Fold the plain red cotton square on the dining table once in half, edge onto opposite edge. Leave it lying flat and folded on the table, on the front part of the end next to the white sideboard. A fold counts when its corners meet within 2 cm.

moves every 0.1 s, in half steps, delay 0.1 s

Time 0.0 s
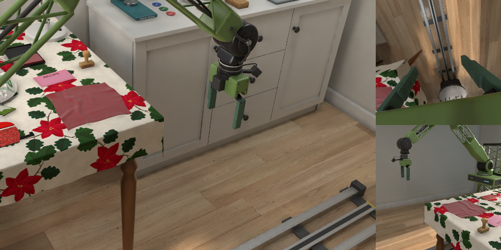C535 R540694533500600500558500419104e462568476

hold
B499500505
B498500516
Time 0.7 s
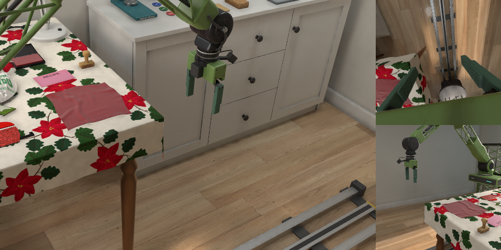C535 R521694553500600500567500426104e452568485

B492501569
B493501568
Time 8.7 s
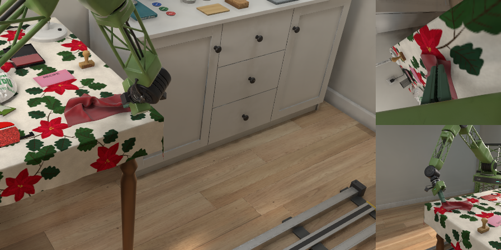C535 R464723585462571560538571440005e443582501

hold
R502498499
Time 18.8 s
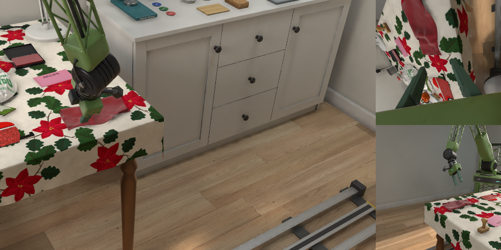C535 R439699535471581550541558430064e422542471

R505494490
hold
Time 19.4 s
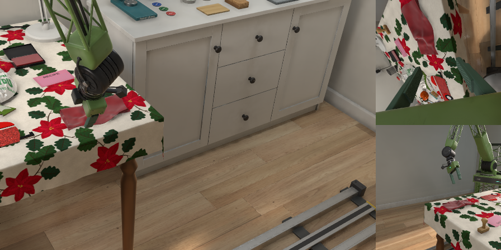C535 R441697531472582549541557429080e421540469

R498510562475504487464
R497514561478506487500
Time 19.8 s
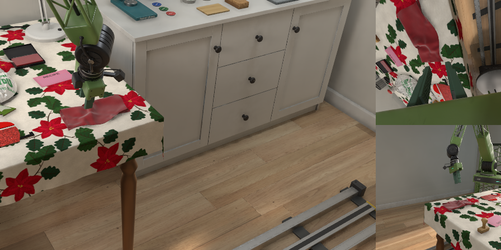C535 R440699547482593533543538418030e413542480

R496518556478504487500
R496524556477506488500
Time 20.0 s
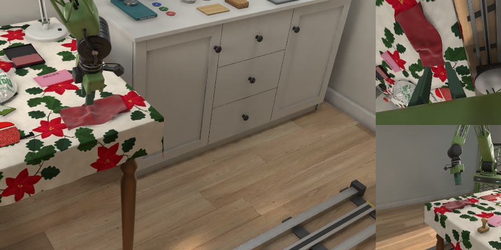C535 R440701553486596526543529415030e410544486

R497532558477506488500
R497548561477504488500
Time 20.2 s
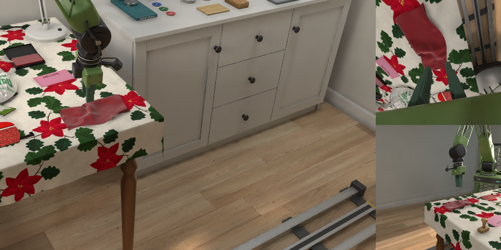C535 R440703558490598519543522413030e408548493

R497564561477504488500
R498576544484504490500
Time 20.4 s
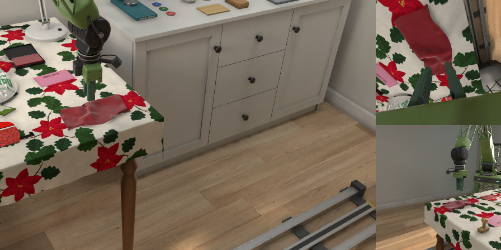C535 R440707564494599511542512410030e406554501

R499576520493502495500
R500564506
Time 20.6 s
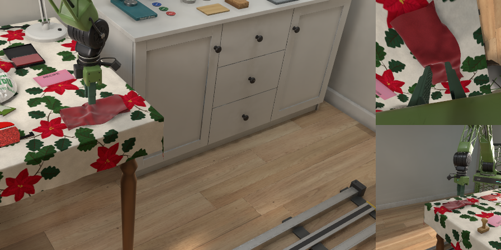C535 R439717572499600501541501409030e406562510

R498550501
R499524498
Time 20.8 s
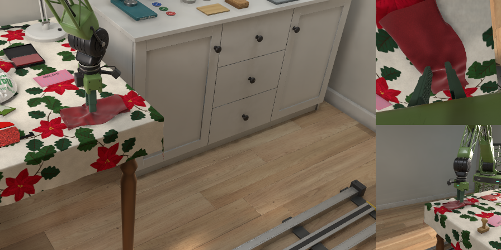C535 R439725572499600500541501409030e407567514

hold
R500500500
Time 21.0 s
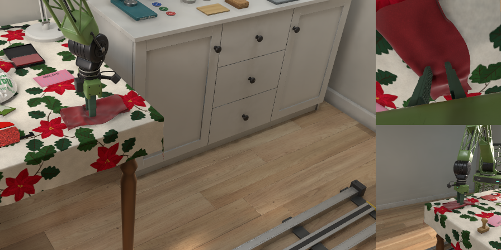C535 R439728572499600500541501409030e408569515

R500500500499500498500
hold
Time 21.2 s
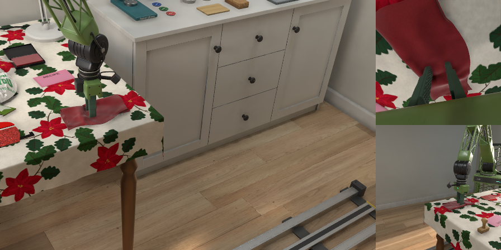C535 R439728572499600501541501409030e408569515

hold
hold
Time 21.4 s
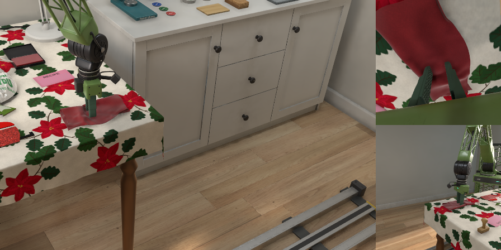C535 R439728572500600500541500409030e408569515

R500468500
R503434497503502500500
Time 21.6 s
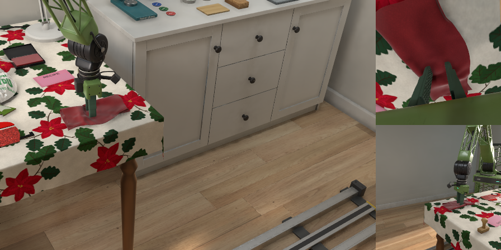C535 R439728572500600500541500409030e408569515

R510416484507502502500
R519418467512500505500
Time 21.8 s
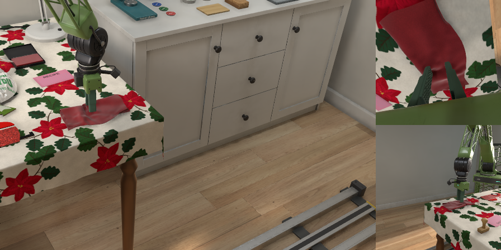C535 R439720572500600501540501408030e406564512

R532428451521500509500
R539444438526500512500
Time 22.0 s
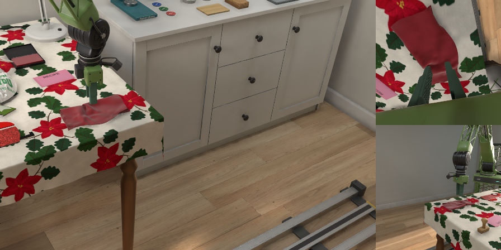C535 R441711569498600505540506409030e406557504

R541464438525500513500
R538476440523500512500
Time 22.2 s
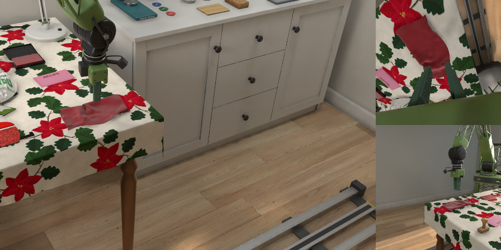C535 R446705562494599515540517410030e410550494

R537482442523500512500
R537486442523500512500
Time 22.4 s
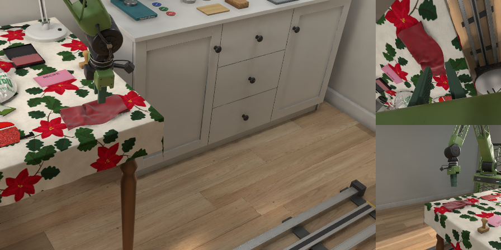C535 R450702555490596524539526412030e414547487

R535490446522500510500
R521496466515500505500
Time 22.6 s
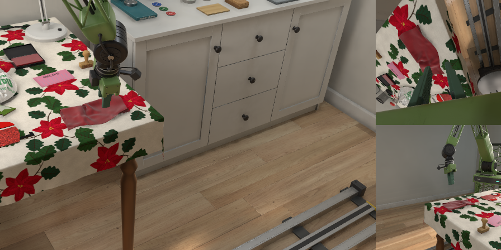C535 R454700549486593533537536414030e419546480

R508498488
hold
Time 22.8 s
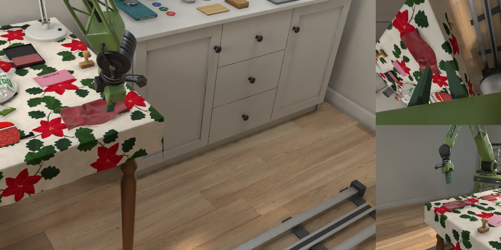C535 R457700544484591539536542417030e423545476

hold
hold
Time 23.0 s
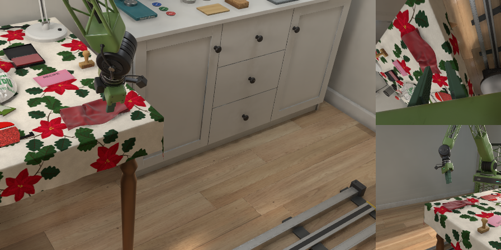C535 R457700544483591539536542417030e423545476

hold
R498502501
hold
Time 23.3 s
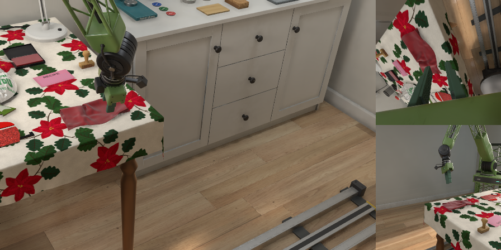C535 R457700544483591539536542417030e423545476

hold
hold
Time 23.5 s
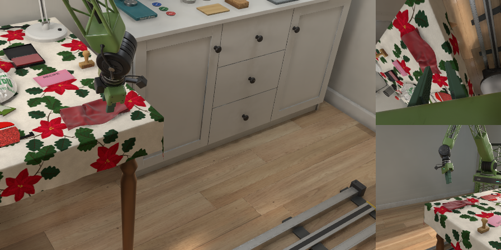C535 R457700544483591539536542417030e423545476

R500502500
hold
R500500500
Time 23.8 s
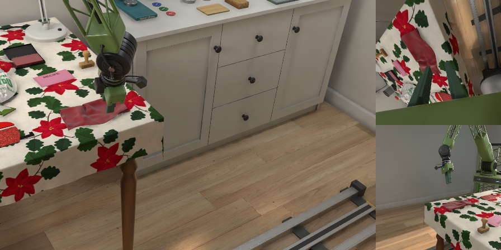C535 R457700544483591539536542417030e423545476

hold
hold
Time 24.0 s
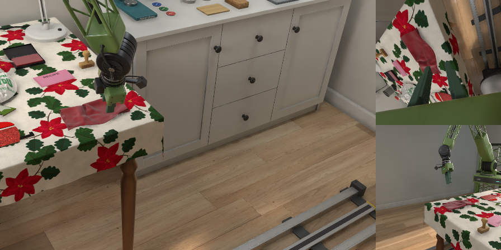C535 R457700544483591539536542417030e423545476

hold
hold
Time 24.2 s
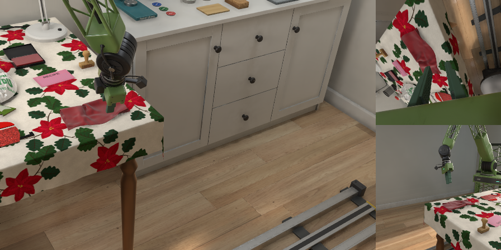C535 R457700544483591539536542417030e423545476

hold
hold
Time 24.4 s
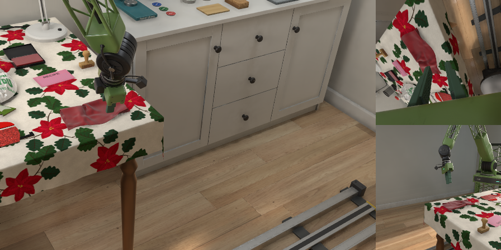C535 R457700544483591539536542417030e423545476

hold
hold
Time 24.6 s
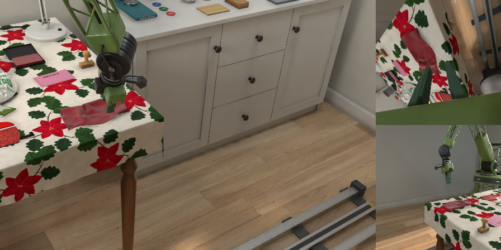C535 R457700544483591539536542417030e423545476

done
